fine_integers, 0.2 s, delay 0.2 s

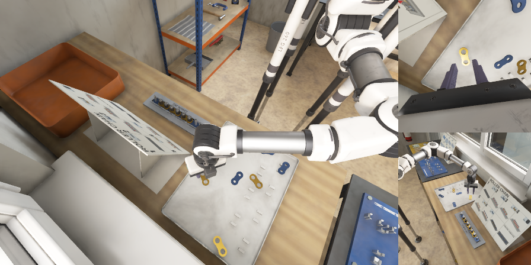R 750 -126 870, 0 -1 -100, -83 56 0, 36. Base. Camera 928 -23 1473, -42 -30 -86, -58 81 0
74981,-12625,86951,14720,-27680,106,3552,0,0,0

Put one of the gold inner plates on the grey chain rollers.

74992,-12648,86491,14578,-27889,-11,3552,-3,17,2
